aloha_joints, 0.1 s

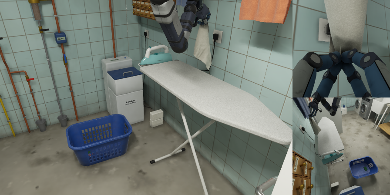R joints -16 32 127 0 -107 -45, 515 146 1240, 75 21 -62, 23 80 55, 5, tips 0 -10 147, 11 0 147, 0 11 147, -9 1 147. Torso joints 667. Base. Camera -662 -754 1466, 54 70 -47, 79 -62 -2
[-0.276, 0.550, 2.210, -0.003, -1.863, -0.786, 0.03, 0.000, -0.010, 0.147, 0.011, 0.000, 0.147, 0.000, 0.011, 0.147, -0.009, 0.001, 0.147, 0.667, 0.000, 0.000, 0.000]

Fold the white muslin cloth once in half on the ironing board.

[-0.277, 0.550, 2.209, -0.003, -1.863, -0.786, 0.00, 0.000, 0.005, 0.138, -0.010, 0.000, 0.134, 0.000, -0.009, 0.135, 0.010, 0.000, 0.135, 0.667, 0.000, 0.000, 0.000]
